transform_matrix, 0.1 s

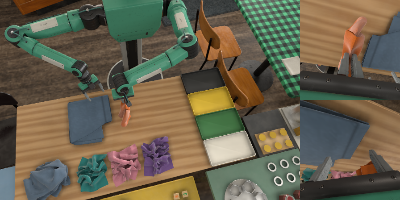R 424 -324 132, 39 20 -90, -47 88 0, 90. L 548 -161 227, 0 0 -100, 0 -100 0, 7. Base. Camera 1034 -170 1293, -39 13 -91, 25 97 3
right matrix: -0.795 -0.468 0.385 0.424 -0.422 0.884 0.202 -0.324 -0.435 -0.002 -0.901 0.132; gripper: 0.090
left matrix: 1.000 -0.003 -0.002 0.548 -0.003 -1.000 -0.001 -0.161 -0.002 0.001 -1.000 0.227; gripper: 0.007
base: 0.000 0.000 0.000

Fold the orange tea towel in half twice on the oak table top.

right matrix: -0.796 -0.467 0.385 0.424 -0.421 0.884 0.202 -0.325 -0.435 -0.001 -0.900 0.132
left matrix: 1.000 -0.004 -0.001 0.548 -0.004 -1.000 -0.001 -0.161 -0.001 0.001 -1.000 0.226; gripper: 0.006
